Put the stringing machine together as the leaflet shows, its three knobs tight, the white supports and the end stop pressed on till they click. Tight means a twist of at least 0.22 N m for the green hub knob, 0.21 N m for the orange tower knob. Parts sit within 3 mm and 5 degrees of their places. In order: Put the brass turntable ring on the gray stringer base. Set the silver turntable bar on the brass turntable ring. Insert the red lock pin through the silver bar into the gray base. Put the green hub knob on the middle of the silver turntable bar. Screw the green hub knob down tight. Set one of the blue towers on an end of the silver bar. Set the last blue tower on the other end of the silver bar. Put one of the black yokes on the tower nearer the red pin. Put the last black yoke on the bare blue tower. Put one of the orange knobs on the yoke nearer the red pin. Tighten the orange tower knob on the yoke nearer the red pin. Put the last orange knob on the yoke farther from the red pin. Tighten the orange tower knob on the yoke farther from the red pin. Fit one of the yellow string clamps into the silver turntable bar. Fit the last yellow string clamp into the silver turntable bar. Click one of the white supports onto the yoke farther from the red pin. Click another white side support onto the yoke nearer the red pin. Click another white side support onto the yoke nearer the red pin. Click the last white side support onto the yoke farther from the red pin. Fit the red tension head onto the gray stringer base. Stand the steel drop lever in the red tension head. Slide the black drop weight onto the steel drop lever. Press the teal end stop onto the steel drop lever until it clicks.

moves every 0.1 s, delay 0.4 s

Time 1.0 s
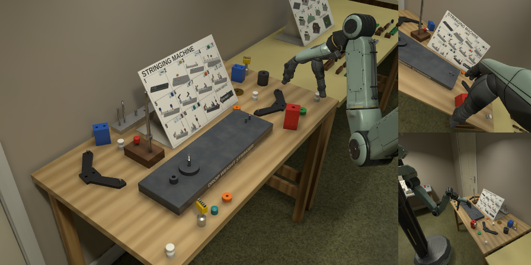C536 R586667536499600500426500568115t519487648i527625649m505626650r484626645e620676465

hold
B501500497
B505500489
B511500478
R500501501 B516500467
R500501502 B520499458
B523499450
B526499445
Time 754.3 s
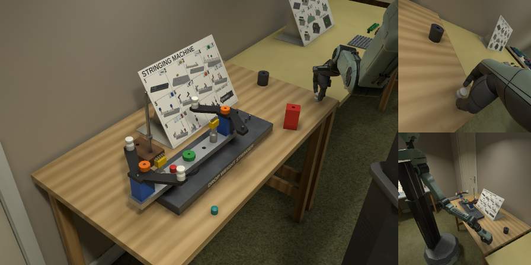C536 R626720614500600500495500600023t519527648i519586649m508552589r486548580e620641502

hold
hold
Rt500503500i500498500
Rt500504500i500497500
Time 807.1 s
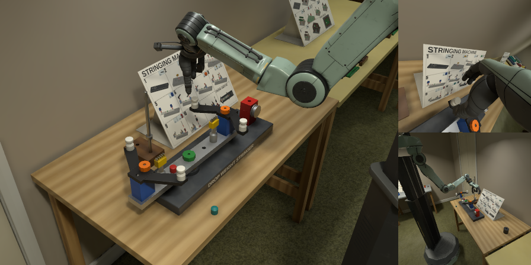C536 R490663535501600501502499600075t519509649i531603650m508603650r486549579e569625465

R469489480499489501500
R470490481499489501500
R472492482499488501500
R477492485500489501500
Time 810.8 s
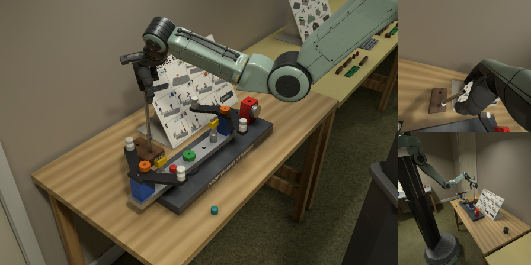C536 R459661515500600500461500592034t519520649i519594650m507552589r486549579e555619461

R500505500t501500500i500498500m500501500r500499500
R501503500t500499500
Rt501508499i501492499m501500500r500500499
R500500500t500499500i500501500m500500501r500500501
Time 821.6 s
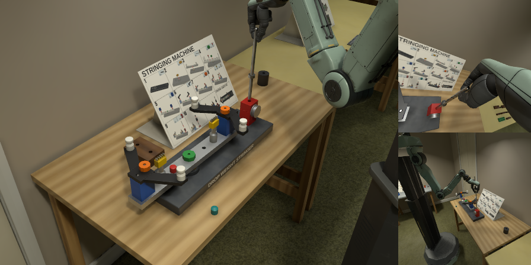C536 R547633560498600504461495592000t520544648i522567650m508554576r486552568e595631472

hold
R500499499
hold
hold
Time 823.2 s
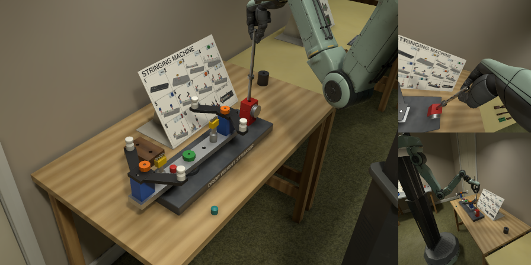C536 R546634560498600504461495592000t520544648i522567650m508554576r486552568e595631472

R500502500
R500502500
R501502500
R501503500
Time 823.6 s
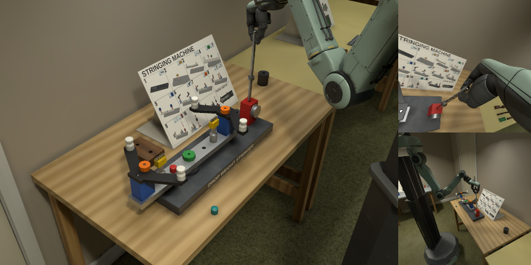C536 R546635560498600504461495592000t520544648i522567650m508554576r486552568e595632471

R500499500
hold
hold
hold
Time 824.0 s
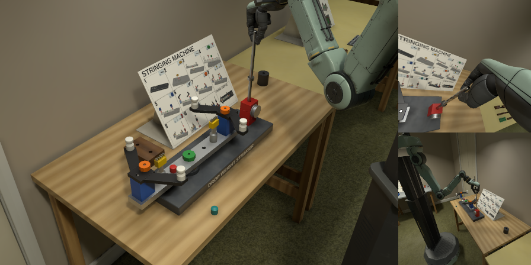C536 R546636560497600505461495592000t520544648i522567650m508554576r486552568e596632471

hold
hold
hold
R501499500
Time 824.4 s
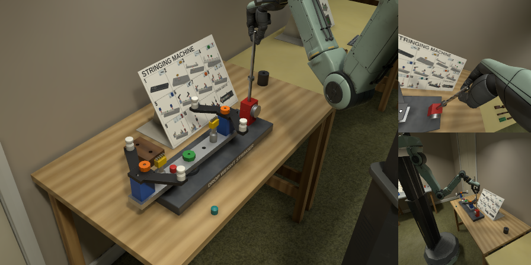C536 R546635560498600504461495592000t520544648i522567650m508554576r486552568e596632471

hold
R501498500
hold
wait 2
R500499500
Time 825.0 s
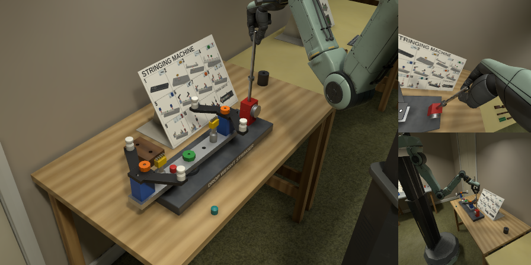C536 R547635560498600504461495592000t520544648i522567650m508554576r486552568e596632471

R500500500
hold
R500500500
R500500500
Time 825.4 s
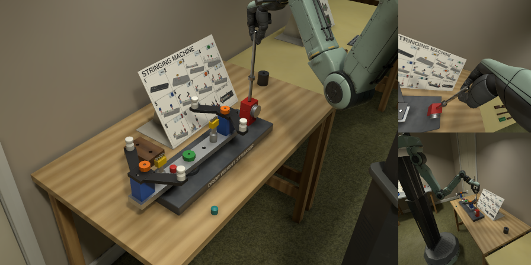C536 R547635560498600504461495592000t520544648i522567650m508554576r486552568e596632471

R500501500
hold
R501500500
R501500500
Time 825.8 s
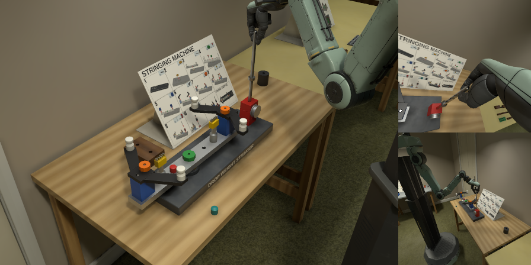C536 R547636560498600504461495592000t520544648i522567650m508554576r486552568e596632471

R500500500
R500500500
R500500500
R500501499
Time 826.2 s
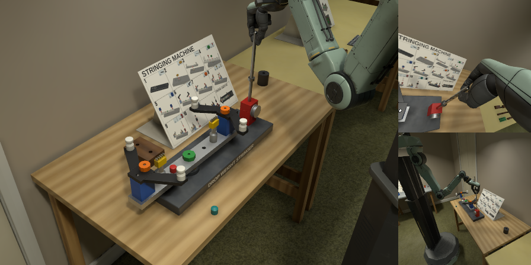C536 R547636561498600504461495592000t520544648i522567650m508554576r486552568e596632471

R500502499
R500502500
R500502500
R500503500
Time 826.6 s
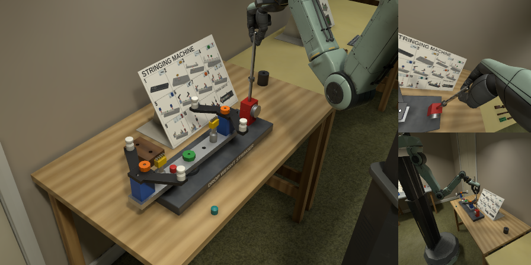C536 R547637561498600505461495592000t520544648i522567650m508554576r486552568e596632471

R500503500
R500503500
R500503500
R500504500
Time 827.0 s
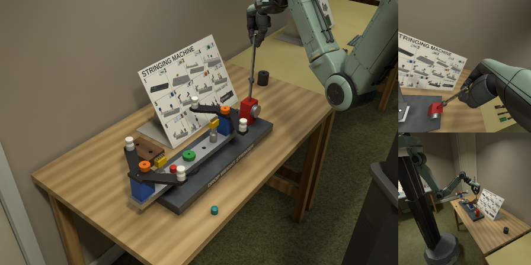C536 R547638560498600504461495592000t520544648i522567650m508554576r486552568e596632470

R500504499
R500503499
R500503500
R500503500
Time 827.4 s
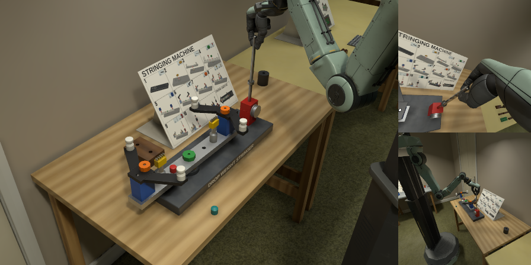C536 R547640561498600504461495592000t520544648i522567650m508554576r486552568e597632469

R501504500
R501504499
R500504499
R500505499
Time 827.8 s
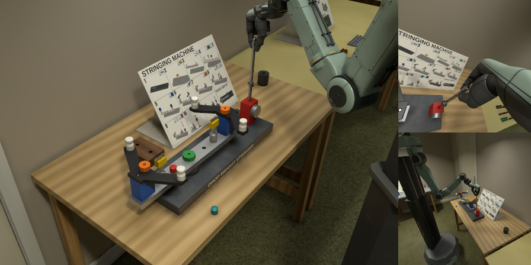C536 R546642561498600504461495592000t520544648i522567650m508554576r486552568e597633468

R500499500
hold
hold
hold
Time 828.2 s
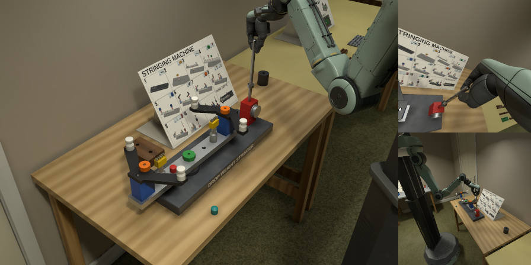C536 R547643560497600505461494592000t520544648i522567650m508554576r486552568e598633467

hold
hold
R500500500t504520493i504479491
Rt501508498i501492497
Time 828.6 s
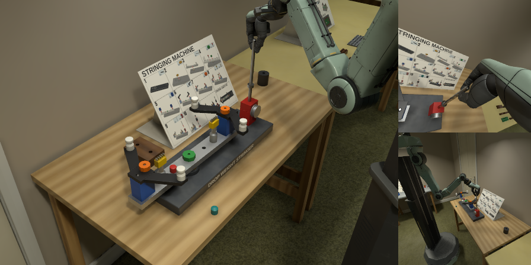C536 R547643561498600504461495592000t520544648i522567650m508554576r486552568e598633467

Rt499500500i499500500
Rt500499500i499501500
hold
Rt501500499i500500499
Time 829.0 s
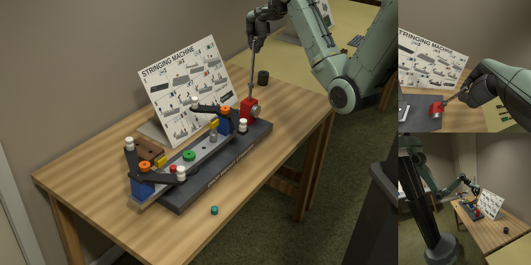C536 R547643560498600505461495592000t520543648i523568650m508554576r486552568e598633467

Rt500498499i499502499
Rt500494500i498507500m500500502r500499503
R500500500t500489501i498512500m500501505r500498506
Rt500488501i498512500m500499508r500499506
Rt500489500i499511500m500499504r500499506
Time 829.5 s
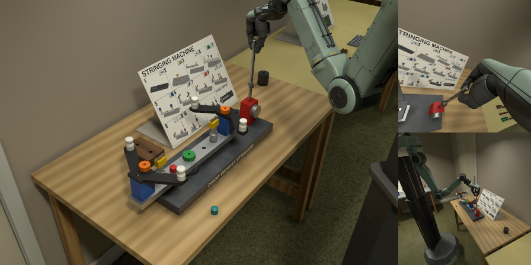C536 R547643560498600504461495592001t520541648i522570650m508554576r486552568e598633467

Rt500490500i499510500m500498506r500499505
Rt500489500i500510500m500498505r500498504
Rt500489500i500510500m500499504r500499503
Rt500489500i500511500m500501503
